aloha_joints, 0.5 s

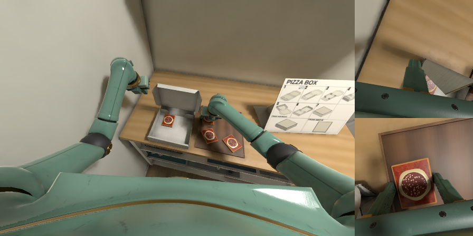R joints 36 20 -50 80 52 -93 75, 510 -165 905, 30 -4 -95, -11 -99 0, 73. L joints 34 10 -12 90 58 -117 56, 562 204 1052, 39 -13 -91, 1 -99 15, 0. Torso joints 487. Base. Camera 97 4 1512, 55 3 -83, 5 -100 0
[0.602, 0.167, -0.215, 1.569, 1.018, -2.049, 0.984, 0.00, 0.620, 0.353, -0.869, 1.389, 0.906, -1.616, 1.313, 0.67, 0.487, 0.000, 0.000, 0.000]

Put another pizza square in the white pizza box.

[0.602, 0.167, -0.215, 1.570, 1.018, -2.050, 0.984, 0.00, 0.620, 0.353, -0.869, 1.389, 0.908, -1.618, 1.313, 0.59, 0.487, 0.000, 0.000, 0.000]
